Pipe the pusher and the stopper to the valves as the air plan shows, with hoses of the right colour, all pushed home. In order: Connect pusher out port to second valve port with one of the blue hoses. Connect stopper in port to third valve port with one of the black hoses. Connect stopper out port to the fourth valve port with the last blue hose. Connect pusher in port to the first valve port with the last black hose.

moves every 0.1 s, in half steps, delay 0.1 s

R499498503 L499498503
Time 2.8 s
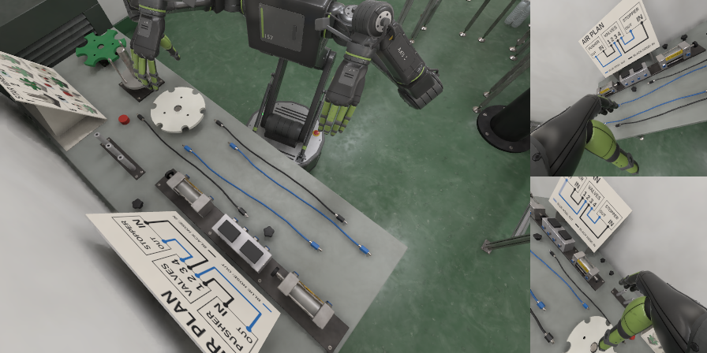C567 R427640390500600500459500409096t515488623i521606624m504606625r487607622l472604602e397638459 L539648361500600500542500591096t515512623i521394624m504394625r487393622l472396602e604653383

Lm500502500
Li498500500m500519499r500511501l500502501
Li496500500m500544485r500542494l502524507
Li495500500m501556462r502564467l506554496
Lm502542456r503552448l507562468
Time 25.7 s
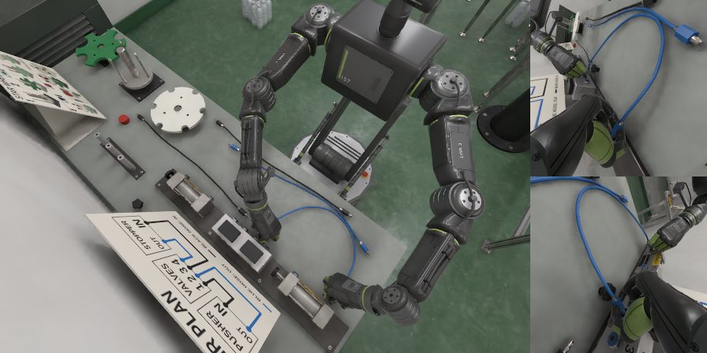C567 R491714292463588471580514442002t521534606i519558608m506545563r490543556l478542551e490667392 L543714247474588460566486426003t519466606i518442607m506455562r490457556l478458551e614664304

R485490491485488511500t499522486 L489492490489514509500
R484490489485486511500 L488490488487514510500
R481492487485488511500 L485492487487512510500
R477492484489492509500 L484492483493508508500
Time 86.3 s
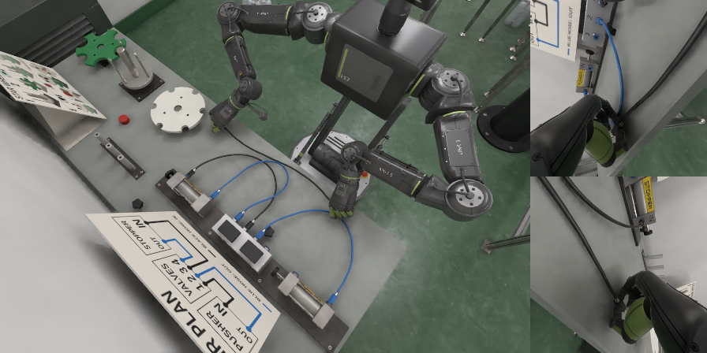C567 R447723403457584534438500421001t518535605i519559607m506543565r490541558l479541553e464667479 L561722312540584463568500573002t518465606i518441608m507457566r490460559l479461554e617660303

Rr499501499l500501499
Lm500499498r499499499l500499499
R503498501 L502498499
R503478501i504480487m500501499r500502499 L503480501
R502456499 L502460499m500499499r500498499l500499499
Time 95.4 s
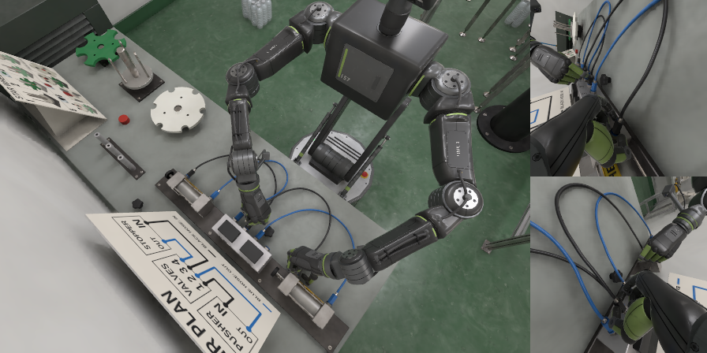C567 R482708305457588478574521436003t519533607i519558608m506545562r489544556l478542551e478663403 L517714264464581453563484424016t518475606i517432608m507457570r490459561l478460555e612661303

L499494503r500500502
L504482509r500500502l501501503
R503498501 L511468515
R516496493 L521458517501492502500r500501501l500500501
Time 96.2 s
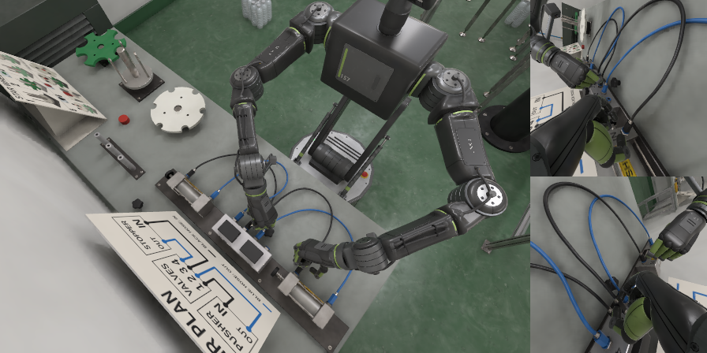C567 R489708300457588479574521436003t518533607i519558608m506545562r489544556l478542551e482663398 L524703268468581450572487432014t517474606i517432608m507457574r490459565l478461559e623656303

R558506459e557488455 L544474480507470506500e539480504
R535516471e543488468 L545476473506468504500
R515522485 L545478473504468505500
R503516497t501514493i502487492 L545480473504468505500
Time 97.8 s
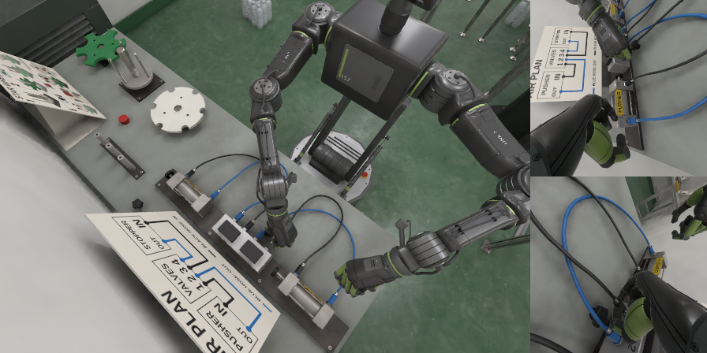C567 R501713289457588479574521435003t518533607i518558608m506545562r490544556l478542551e495662387 L553693254491584447599500484014t517474606i517432608m507457574r490460566l478461559e648650307

R502494504
hold
hold
hold
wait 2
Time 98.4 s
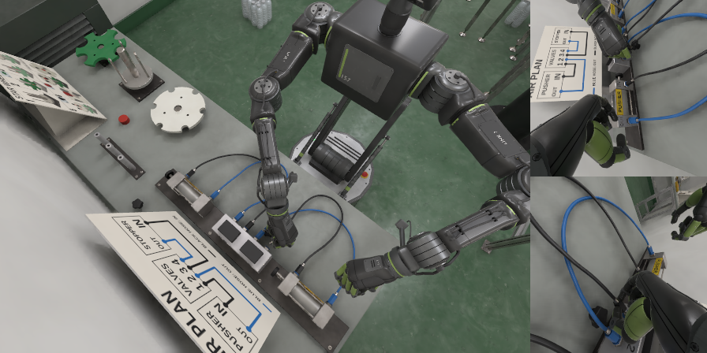C567 R501712289457588479574521435003t518534607i518558608m506545562r490544556l478542551e495662387 L553693254491584447599500484014t517474606i517432608m507457574r490460566l478461559e648650307

hold
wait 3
R501502502502498499500 Le497512499
R502508499502494499500
R501506497
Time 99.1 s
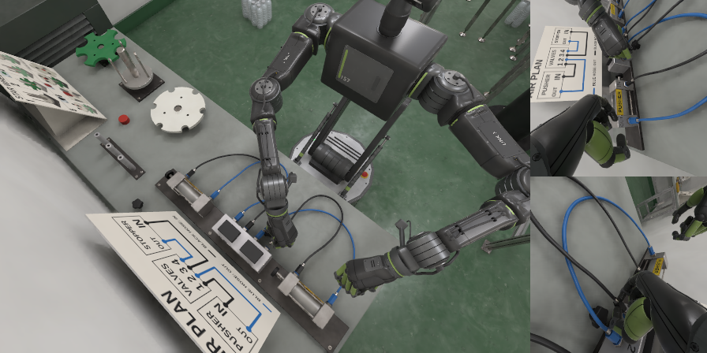C567 R501713289457588479574521437003t518534607i518558608m506545562r490544556l478542551e496662387 L553693254491584447599500484014t517474606i517432608m507457574r490460566l478461559e648651307

R497500497500498500500
R495500498
R495498498
R496496495
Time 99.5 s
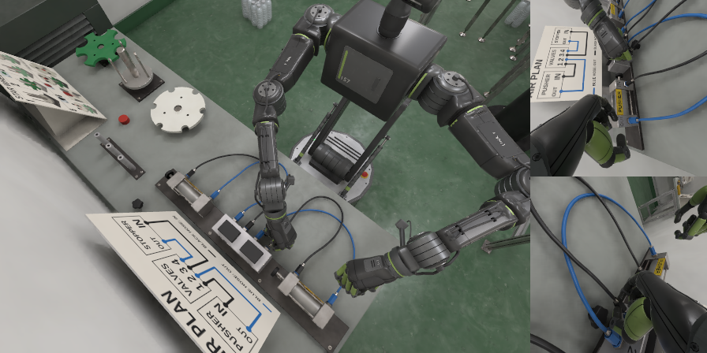C567 R501714287458588479576521438003t518534607i518558608m506545562r490544556l478542551e499663385 L553693254491584447599500484014t517474606i517432608m507457574r490460566l478461559e648651307

R494496496
R495496498
R497498499
R497498499
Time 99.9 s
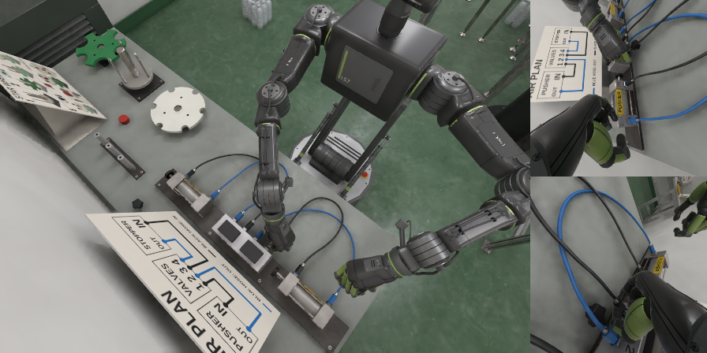C567 R500714286458588479576521438003t518534607i518558608m506545562r490544556l478542551e501663384 L553693254491584447599500484014t517474606i517432608m507457574r490460566l478461559e647651307

Rt501513493i503488493
Rt501516492i503486492
Rt501518490i502484490
Rt501520489i499483489
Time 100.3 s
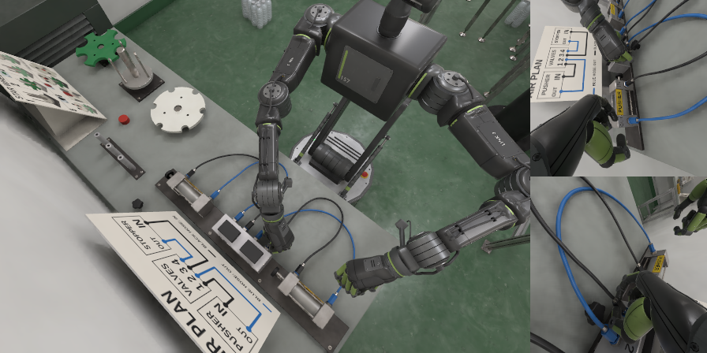C567 R499714285458588479576521438002t519534606i520558608m506545562r490544556l478542551e502663383 L553693254491584446599500484014t517474606i517432608m507457574r490460566l478461559e647651307

Rt502522487i503481487
Rt502523486i505480485
hold
R494494501496494502500t502522486
R489494496492488506500
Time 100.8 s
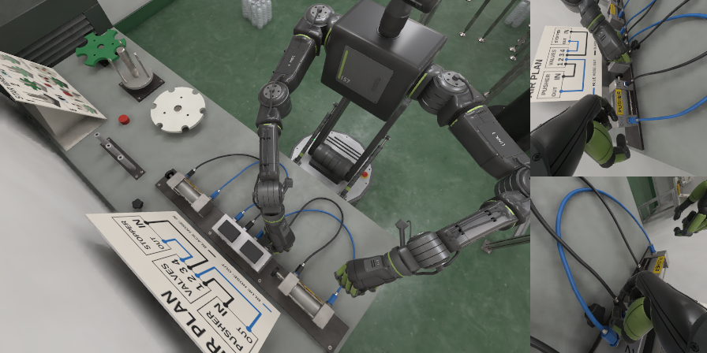C567 R500714285458588479576521438002t519534606i518558608m506545562r490544556l478542551e502663383 L553693254491584447599500484014t517474606i517432608m507457574r490460566l478461559e647651307

R485494496489486509500
R484494494489486509500
R483494492489486509500
R479494487489488509500
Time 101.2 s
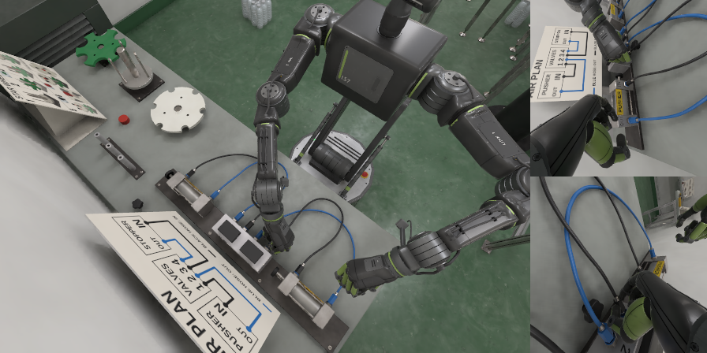C567 R499714284456584469581522445002t522534606i518558607m506545562r490544556l478542551e500664384 L553693254491584446599500484014t517474606i517432608m507457574r490460566l478461559e647651307

R476494485492492506500
R476494485495498502500
R479496487
hold
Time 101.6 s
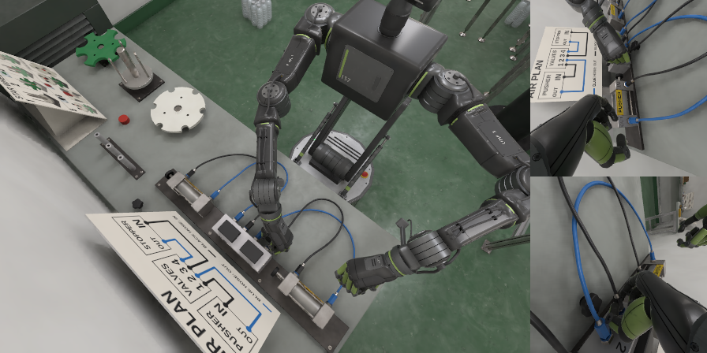C567 R498713282456581462584522450001t526536604i518558607m506545562r490544556l478542551e501665384 L553693254491584446599500484014t517474606i517432608m507457574r490460566l478461559e647651307

R485496496
R490498502
R496500506
R500500511
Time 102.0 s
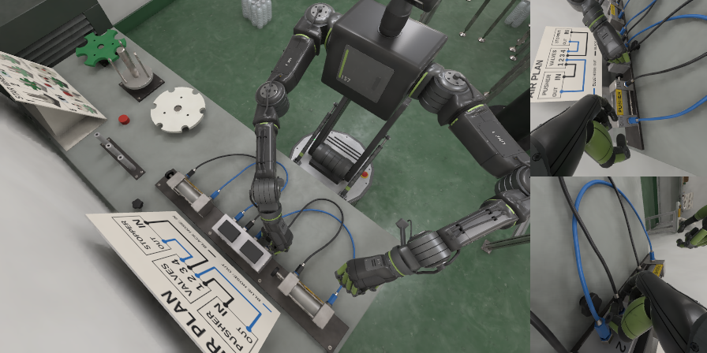C567 R498713283455581461583522450000t526536604i518558607m506545562r490544556l478542551e498665386 L553693254491584446599500484014t517474606i517432608m507457574r490460566l478461559e647651307

R500500509
R499500507
hold
Rt497519489i504480486
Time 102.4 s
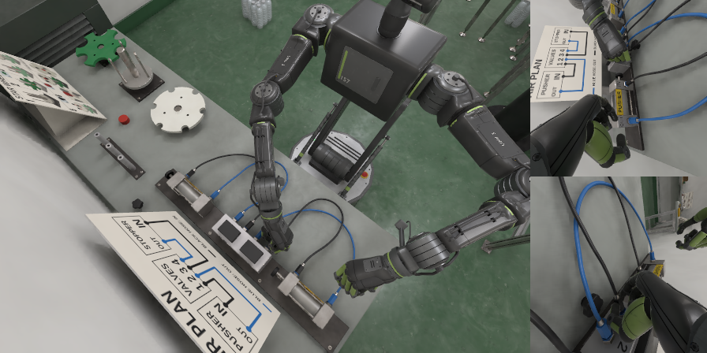C567 R498713283455581461583522449001t524536605i518559608m506545562r490544556l478542551e496666387 L553693253491584447599500484014t517474606i517432608m507457574r490460566l478461559e647651307

Rt498513493i503485491
R500500504t499505498i501494497
Rt500499500i499500500
Rt500497501i499503500
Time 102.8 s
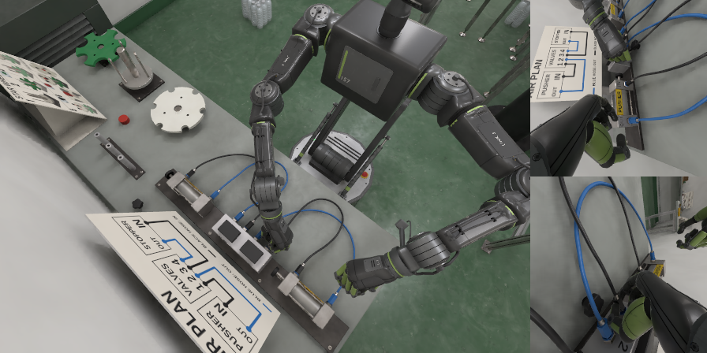C567 R498714284455581462583522449001t523535605i518559609m506545562r490544556l478542551e496666387 L553693254491584447599500484014t517474606i517432608m507457574r490460566l478461559e647651307

Rt501495501i500504499
Rt498492501i499507499m500499505r500499502l500500502
Rt495491501m500498507r500497504l501498505
Rt494492502i499503500m500498508r500497507l501497505
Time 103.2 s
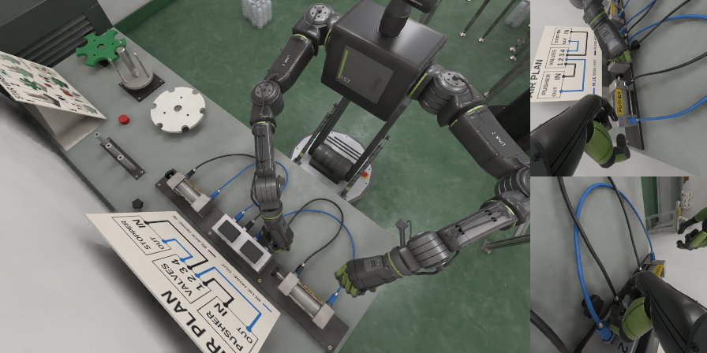C567 R498714284455581462583522449009t522531605i517565608m506544565r490543557l478542552e497666387 L553693254491584447599500484014t517474606i517432608m507457574r490460566l478461559e647651307

Rt494493502m500500506r500499504l501499504
R503500512501508497500i500499500m500501505r500500502l500500503
R512500523503518497500r500500502l500500503
R519498527504522494500t500499500l500500502
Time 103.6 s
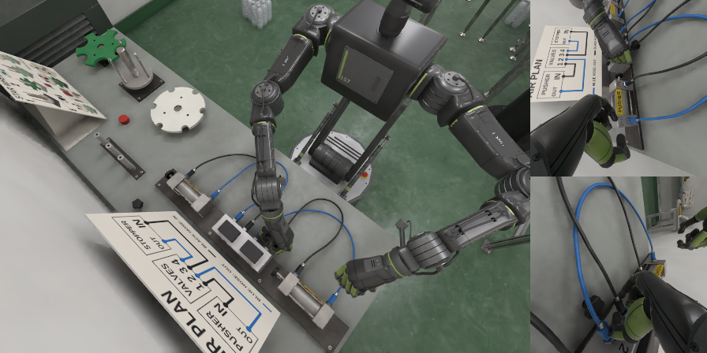C567 R499714285454581465581522446016t514523607i517566608m507543573r490541562l478540557e494666388 L553693254491584447599500484014t517474606i517432608m507457574r490460566l478461559e647651307

R518498525504522494500t501501500m500500501r500500502e487488506
R512498517503516497500r500500502l501500501
Rt502504500r500500502
Rt502504499
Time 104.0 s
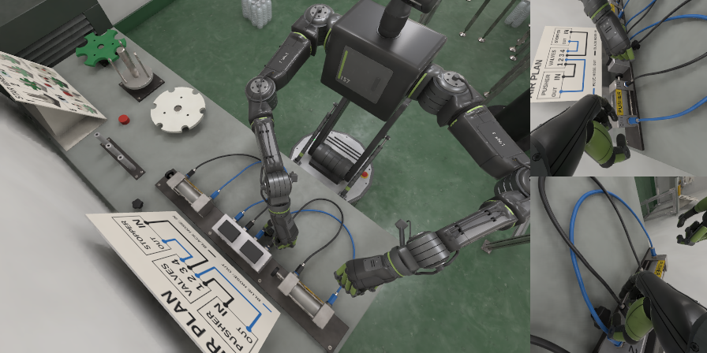C567 R502714289452584473573522436016t515524607i517566608m507543574r490541565l478540559e492664390 L553693254491584446599500484014t517474606i517432608m507457574r490460566l478461559e647651307

R501498502
Rt502504499i501495500
Rt501504500
Ri501495500
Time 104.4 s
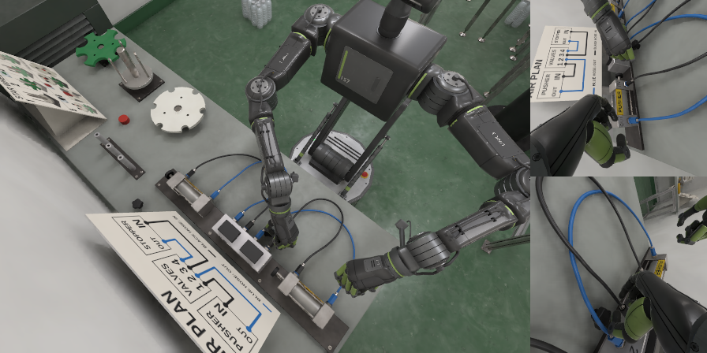C567 R502714289452584473573522436011t517528606i517565608m507543574r490541565l479540559e492664389 L553693254491584447599500484014t517474606i517432608m507457574r490460566l478461559e647651307

Rt500503500i500495500
Ri500495500
Rt500502500i500495500
Rt500503500i501495500
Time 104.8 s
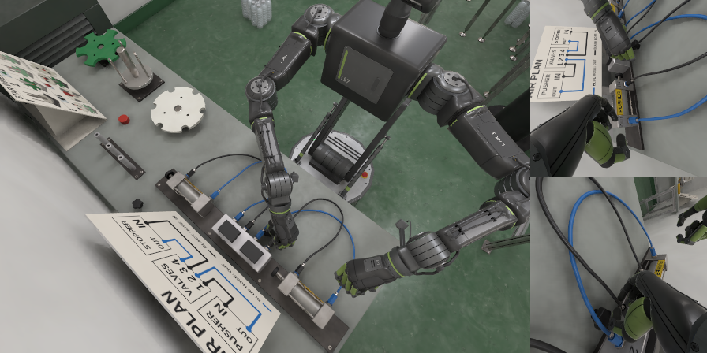C567 R502714289452584473573521436004t518532606i518559608m507543574r490541565l479540559e492664389 L553693254491584447599500484014t517474606i517432608m507457574r490460566l478461559e648651307

Rt500504500i501495500
Rt500504500i501495499
Rt500504500i501495499
Ri501494498
